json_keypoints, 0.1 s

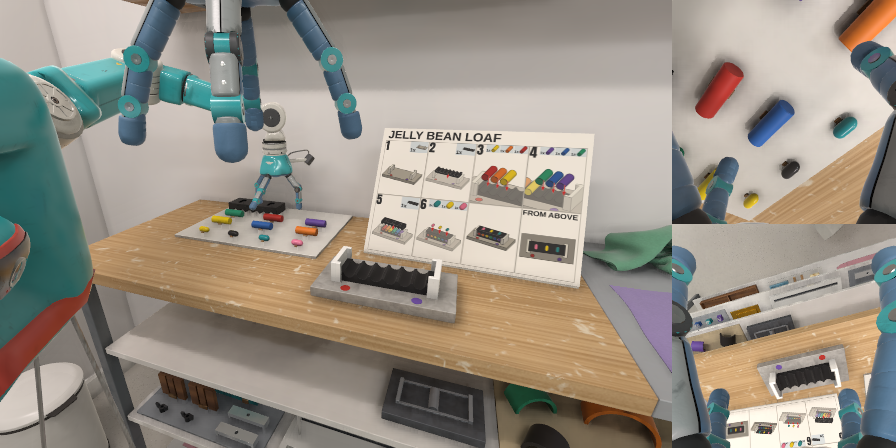R 354 -3 327, 0 0 -100, 0 100 0, 126, tips 0 -73 123, 72 0 123, 0 72 123, -72 0 123. L 351 603 80, 0 0 -100, 83 -55 0, 106, tips 0 60 123, 102 0 102, 0 -60 123, -104 0 100. Base. Camera 381 -248 348, 13 92 -37, 99 -14 -1
{"right": {"points": [354.5, -3.1, 446.9, 354.3, -76.1, 326.8, 354.2, 70.0, 326.9], "thumb": [0.0, -72.6, 123.2], "index": [72.4, 0.0, 123.3], "middle": [0.0, 72.4, 123.3], "ring": [-72.4, 0.0, 123.3]}, "left": {"points": [351.3, 603.4, 200.3, 403.8, 568.0, 80.5, 298.7, 637.7, 80.2], "thumb": [0.0, 59.7, 123.0], "index": [102.1, 0.0, 102.4], "middle": [0.0, -59.9, 123.0], "ring": [-104.0, 0.0, 100.3]}, "base": [0.0, 0.0, 0.000]}

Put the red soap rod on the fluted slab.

{"right": {"points": [354.7, -3.0, 446.7, 354.6, -76.0, 326.7, 354.5, 70.1, 326.8]}, "left": {"points": [335.7, 646.8, 185.5, 390.5, 615.0, 65.7, 280.6, 677.3, 65.4], "index": [105.1, 0.0, 98.3], "middle": [0.0, -59.9, 123.1], "ring": [-105.7, 0.0, 98.4]}, "base": [0.2, 0.0, 0.000]}
